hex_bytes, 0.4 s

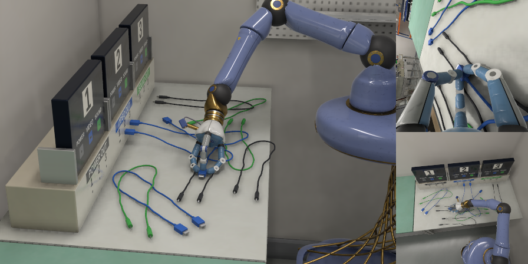R 21 828 1529, -19 59 -79, 13 81 57, 10, tips 0 -7 141, 15 3 145, -16 3 144. Base. Camera 1645, 0 42 91, 100 -1 0

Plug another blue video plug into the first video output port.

800800800800800800EC980075E82F8C1852851741854852800800800
